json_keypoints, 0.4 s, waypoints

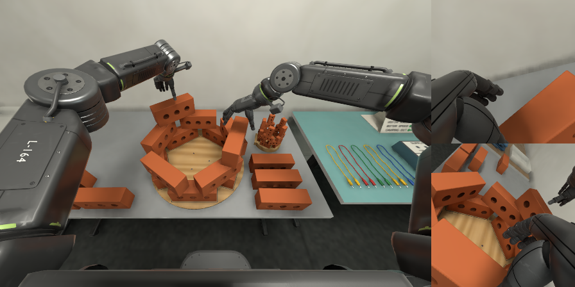R 513 -81 323, 0 1 -100, 31 95 1, 81, tips 13 -11 103, 18 89 104, 3 90 105, -10 90 102, -23 86 87. L 729 204 320, 0 0 -100, -81 -59 0, 81, tips 13 11 103, 18 -88 105, 3 -89 106, -11 -90 102, -23 -88 86. Base. Head 0 49. Camera 134 -1 660, 66 0 -75, 0 -100 0
{"right": {"points": [513.0, -82.3, 442.6, 497.5, -129.1, 322.1, 528.4, -33.4, 323.0], "thumb": [12.6, -10.9, 103.1], "index": [18.2, 88.7, 104.3], "middle": [3.4, 89.5, 105.2], "ring": [-10.4, 90.0, 102.3], "little": [-23.1, 86.2, 86.7]}, "left": {"points": [728.7, 204.3, 440.4, 688.3, 174.8, 320.3, 769.5, 234.1, 320.5], "thumb": [12.5, 10.6, 103.2], "index": [17.8, -88.1, 104.6], "middle": [2.8, -89.3, 105.6], "ring": [-10.9, -89.8, 102.2], "little": [-23.3, -88.0, 85.6]}, "base": [0.0, 0.0, 0.000], "head": [0.000, 0.851]}

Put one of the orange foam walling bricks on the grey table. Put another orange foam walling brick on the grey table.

{"right": {"points": [514.2, -79.5, 403.7, 498.2, -127.3, 283.8, 530.0, -31.8, 283.7], "thumb": [12.6, -8.5, 103.8], "index": [17.7, 85.7, 104.8], "middle": [3.4, 88.1, 105.2], "ring": [-10.4, 88.5, 102.3], "little": [-23.3, 85.4, 87.1]}, "left": {"points": [730.3, 201.6, 402.2, 690.0, 171.9, 282.1, 771.2, 231.2, 282.3], "thumb": [12.6, 9.2, 103.7], "index": [17.8, -87.2, 105.0], "middle": [3.3, -88.4, 105.5], "ring": [-10.9, -88.3, 102.3], "little": [-23.3, -87.1, 86.2]}, "base": [-0.1, 0.2, 0.000]}
